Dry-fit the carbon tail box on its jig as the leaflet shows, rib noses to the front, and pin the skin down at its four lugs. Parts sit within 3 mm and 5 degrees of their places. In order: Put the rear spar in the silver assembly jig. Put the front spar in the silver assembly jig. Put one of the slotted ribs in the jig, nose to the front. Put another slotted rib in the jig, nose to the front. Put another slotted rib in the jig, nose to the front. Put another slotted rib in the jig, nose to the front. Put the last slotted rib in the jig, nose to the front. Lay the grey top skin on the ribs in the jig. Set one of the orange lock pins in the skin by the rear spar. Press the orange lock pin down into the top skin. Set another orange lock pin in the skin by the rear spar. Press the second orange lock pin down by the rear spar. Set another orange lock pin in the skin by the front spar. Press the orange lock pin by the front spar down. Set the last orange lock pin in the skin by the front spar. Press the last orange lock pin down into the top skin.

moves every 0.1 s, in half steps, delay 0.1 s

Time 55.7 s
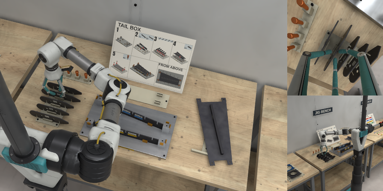C554 R414845503500600500473500404028t500480699i518510700m482510699e489774454

hold
hold
hold
hold
Rt500513500i494496500m506496500
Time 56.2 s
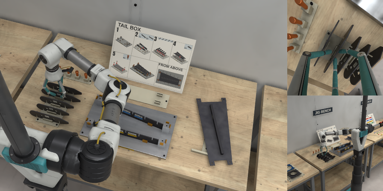C554 R414846503500600501473500404028t500480699i518510700m482510699e488774453

hold
Rt500513499m505497500
hold
Rt500507498i498499499m502499500
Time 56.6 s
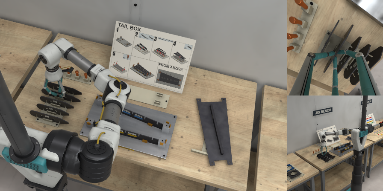C554 R414846503500600501473500404011t500493699i513508700m488508700e488774453

Rt500509498i497498499m502498500
Rt500510497i496496497m503496499
Rt500510497i495494497m504494499
Rt500510496i495492497m504492498
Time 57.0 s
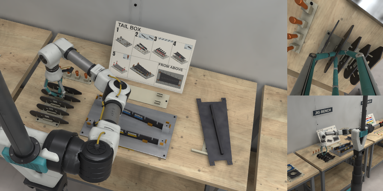C554 R414846503500600501473500404009t500496699i512509699m488509700e488774453

Ri495490497m504490497
hold
hold
R498486499
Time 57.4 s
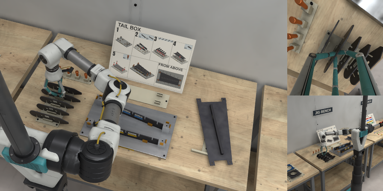C554 R414846503500600501473500404009t500495699i512508699m488507700e488774453

R498470499
R498444499
R500422496
R515402490500498500500
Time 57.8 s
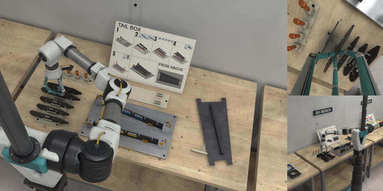C554 R414839503500600501473501404009t500495699i512508699m488507700e489771454

R532396481498492499500
R549416475498470499500e551470499
R562446469496446500500
R578472462496428500500
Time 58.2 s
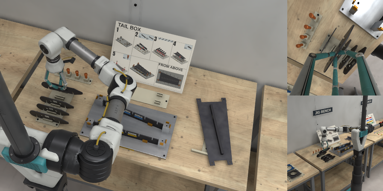C554 R420826500499600500485500401009t500495699i512508699m488507700e497766455

R590486455494420499500
R601494450495416497500
R605496445495416497500
R607498446495416497500
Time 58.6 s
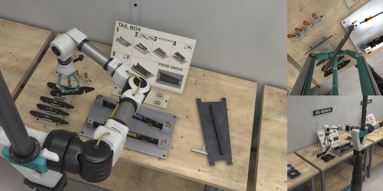C554 R436824493501600498530498405009t500495699i512508699m488507700e512765450

R606498444495416497500
R608498445495414497500
R605498445495414497500
R599498449496414495500
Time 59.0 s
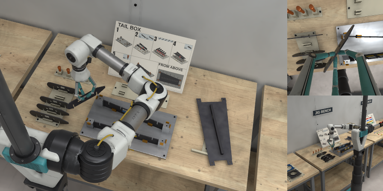C554 R454824484503600497570496428009t500495699i512508699m488507700e528763442

R592500452496416495500
R581502456498426496500
R569508461498438496500
R552520470499460497500
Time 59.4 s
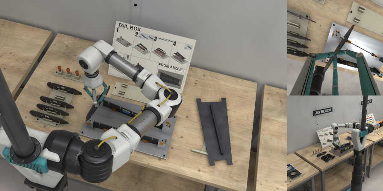C554 R469825476507600498594493466009t500495699i512508699m488507700e539760434

R537528480
R521526487498492499500
hold
hold
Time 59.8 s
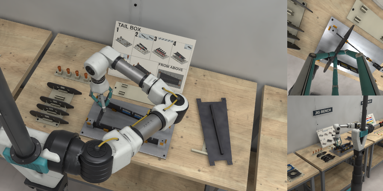C554 R473829474507600498596493472009t500495699i512508699m488507700e543761430

hold
hold
R497498498499498506500
R498500496500498512500
R499504497
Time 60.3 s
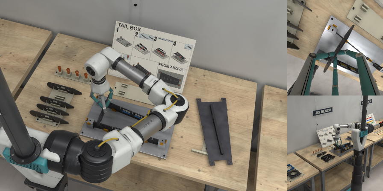C554 R473829474506600498596494472009t500495699i512508699m488507700e544762429

R498508496500498507500
R498512496
R497514498
R497520498
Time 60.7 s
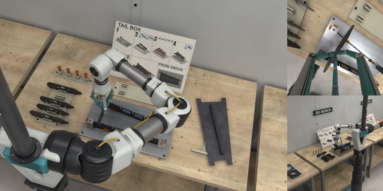C554 R473831474502600498596498473009t500495699i512508699m488507700e545763427

R498524499
R498530499
R498532499
R497534498
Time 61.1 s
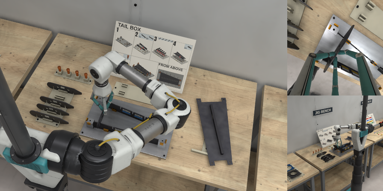C554 R473835474502600498596498473009t500495699i512508699m488507700e545765426

R497534498
R497532501
R497528501
R498522499
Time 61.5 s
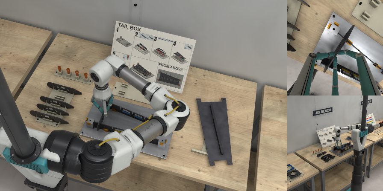C554 R473841474502600498596498473009t500495699i512508699m488507700e545768426

R497518498
hold
R498504499
hold
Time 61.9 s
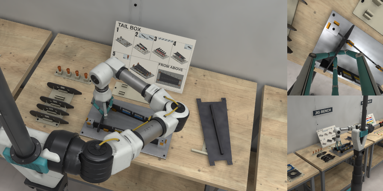C554 R473844474501600498596498473009t500495699i511508699m488507700e545769426

hold
Rt500501500i500499500m500499500
Rt500501500i500500501m500500501
Rt500499500i501500500m499500500
R501498498t500499500i502500500m499500500
R501482498t500498499i503501499m498500499
R497460498t500498500i503501500m497501500
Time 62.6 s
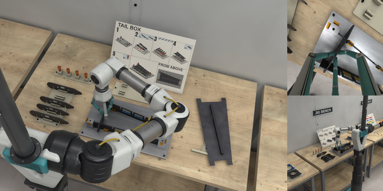C554 R473844474502600498596498473013t500493700i513509699m487508700e545769425

R474440497500504500500t500487500i507504500m493504500
R450432494500512500500t500487500i506503500m494503500
R432446493500534500500t500491500i504501500m498501500
R421464494500556500500i499499500
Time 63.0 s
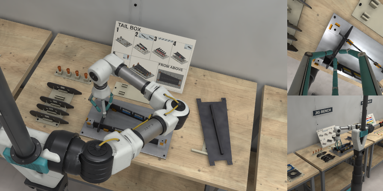C554 R469835474501600498595498470031t500480699i520512699m481511700e542766429

R407482490500574500500i498498500
R390490490502582501500
R377494489503586499500
R370496490503586499500
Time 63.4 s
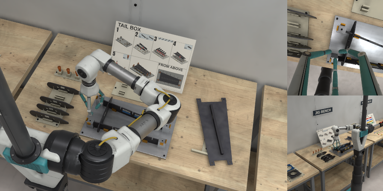C554 R455832473500600498577498436029t500479700i518510699m482511700e532769437

R366498488503586499500
R366498488502586501500e400508553
R366498488502588501500e398502549
R368498489502588501500
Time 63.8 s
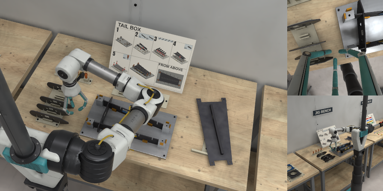C554 R431832472500600499533499406029t500479700i518510699m482511700e515771447

R380500488502588501500e402498538
R396502488501584498500e415492532
R408508491501572498500e423494525
R417514492500558500500
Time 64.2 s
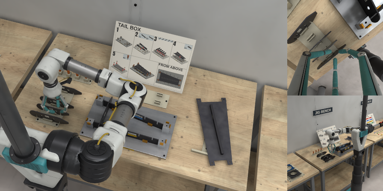C554 R414833470500600499488499401029t500479700i518510699m482511700e500771452

R433526492502536501500
R450534494502520501500
R470530496
hold
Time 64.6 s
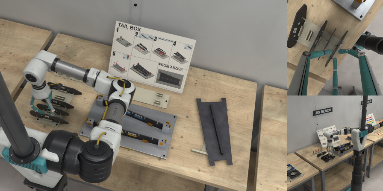C554 R405837470500600500473500404029t500479700i518510699m482511700e492773453

hold
hold
hold
hold
hold
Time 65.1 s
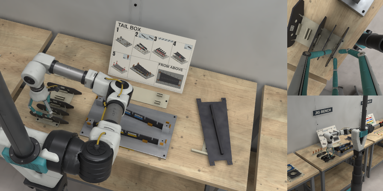C554 R404838470500600500472500404029t500479700i518510699m482511700e491774453

R497512498
R497526498
R498538499499498497500
R499540502
R498530503
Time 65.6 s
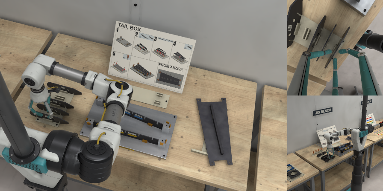C554 R404842470500600500473500404029t500479700i518510699m482511700e491776453

R497516501500500500500
hold
hold
hold
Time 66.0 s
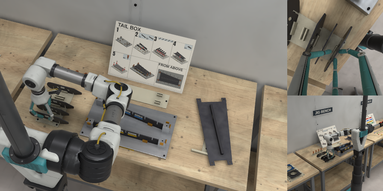C554 R404845470500600500473500404029t500479700i518510699m482511700e491777452

Rt500513500i494496500m507496499
Rt500514500m507496500
Rt500513499i495497500
Rt500506499
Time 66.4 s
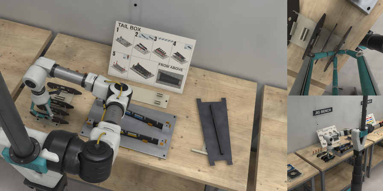C554 R404845470500600500473500404012t500492700i513507699m488507700e491777452

Rt500506498i498499500
Rt500508497i497498500m501498499
Rt500510496i496496500m501496498
Rt500511496i495494499m502494498
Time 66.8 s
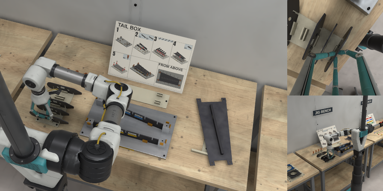C554 R404846470500600500473500404010t500495699i512509700m488508700e491777452

Ri495492498m502493497
Rt500511496i496491497m503491498
hold
hold
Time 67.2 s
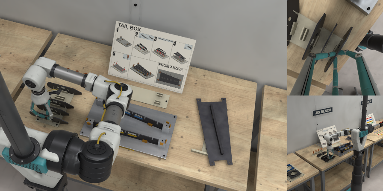C554 R404846470500600500473500404009t500496699i511508700m488508699e491777452

R498488499
R498474499
R498450499
R501430498
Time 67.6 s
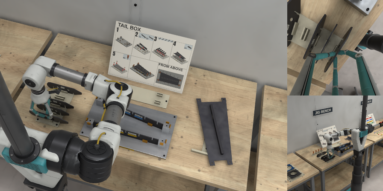C554 R404841470500600500473500404009t500496699i511508700m488507699e491775453

R511408497
R526398499500496500500e529438514
R549414498500478500500e554426510
R573440498498458499500
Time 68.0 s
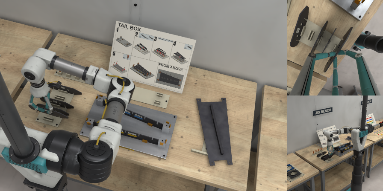C554 R408828470500600500476500403009t500496699i511508700m488507699e495767455

R596468498498440499500
R615484497496430500500
R628492498496426500500
R635494497497424498500
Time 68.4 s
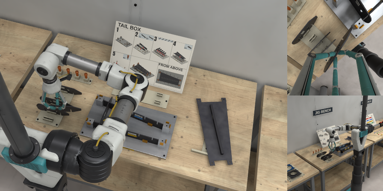C554 R425824470500600499511499401009t500496699i511508700m488507699e511761451

R638496497498424499500
R638498497498424499500
R638498497497424498500
R638498497497424498500
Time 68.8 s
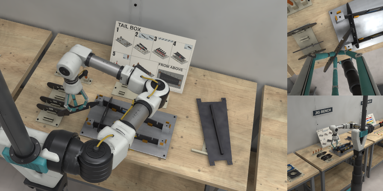C554 R448824470501600498550498413009t500496699i511508700m488507699e530758442

R638498497498424496500
R635498497498424496500
R628498498498422496500
R619500497498424496500
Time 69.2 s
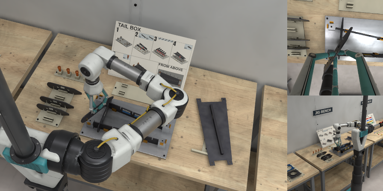C554 R470824469503600498581496441009t500496699i511508700m488507699e546755429

R603504497499434497500
R587508497499448497500
R564520498
R540528498500482500500
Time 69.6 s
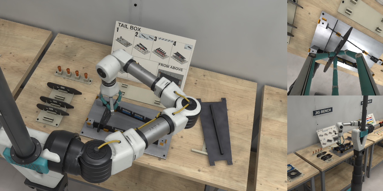C554 R486826469505600499595495470009t500496699i511508700m488507699e554753419

R522524499
hold
R501504498
hold
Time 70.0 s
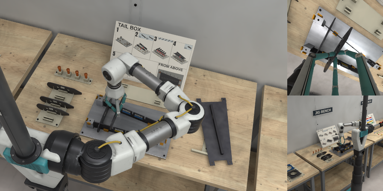C554 R488829469504600499596496472009t500496699i511508700m488507699e556754417

hold
hold
R495498497502500497500
R493500496504498493500
R493504496
